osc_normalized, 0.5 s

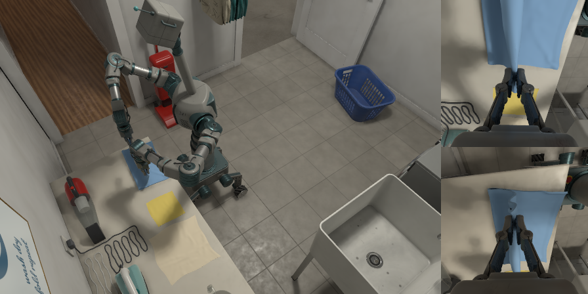R 438 -73 869, 0 -1 -100, -100 4 0, 4. L 444 167 869, 1 0 -100, -100 3 -1, 6. Base. Camera 595 1156 2310, -32 -51 -80, -85 53 0

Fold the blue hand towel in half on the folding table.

[-0.184, 0.012, -0.105, 0.000, 0.000, 0.000, 1.00, -0.183, 0.013, -0.105, 0.000, 0.000, 0.000, 0.87, 0.000, 0.000, 0.000]
